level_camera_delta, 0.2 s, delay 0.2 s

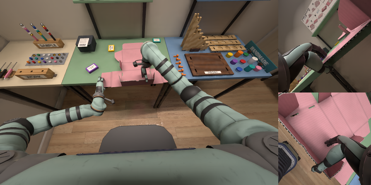R 42 505 361, 13 83 -54, -18 56 81, 81, tips 13 -8 103, 18 89 104, 3 88 105. L -243 546 349, -12 69 71, 11 72 -68, 40, tips 13 -13 105, 18 -65 105, 4 -65 106. Base. Camera 546, 1 89 45, 100 -1 0

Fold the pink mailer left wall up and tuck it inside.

R501509499496500500500t500501500i500501500m501525493 L502448498500502500501t500500500m499499500 B500500500
